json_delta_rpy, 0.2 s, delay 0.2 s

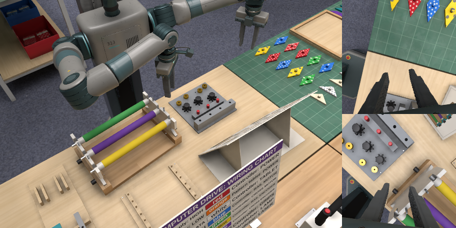R 456 55 1053, 0 0 -100, 69 -72 0, 44. L 397 499 1059, 0 0 -100, 87 50 0, 45. Base. Camera 1224 -318 1902, -58 28 -76, 49 87 -6

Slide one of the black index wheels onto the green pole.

{"right": {"position": {"x": -4.2, "y": 16.7, "z": -4.4}, "rotation": {"roll": 0.1, "pitch": -0.1, "yaw": 7.6}}}
